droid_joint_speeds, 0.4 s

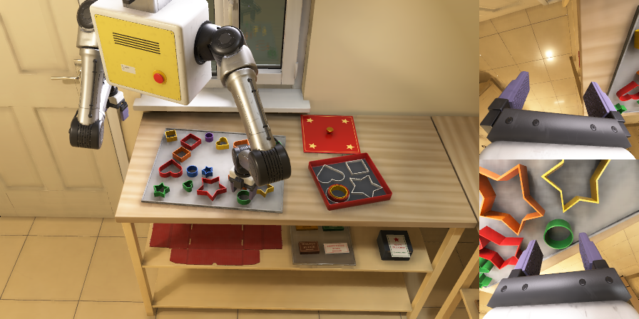R joints -59 39 -16 124 4 -57 46, 2 -302 58, 0 0 -100, -12 -99 0, 64. L joints -42 -9 25 138 10 -96 -24, 111 324 148, 0 0 -100, 0 -100 0, 94. Torso joints 654. Base. Camera -1067 -747 1319, 66 29 -69, 40 -92 0

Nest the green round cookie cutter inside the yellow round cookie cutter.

[0.03, -0.02, -0.02, -0.04, 0.00, 0.02, -0.01, 0.32, 0.00, 0.00, 0.00, 0.00, 0.00, 0.00, 0.00, 0.00, 0.000, 0.000, 0.000, 0.000]
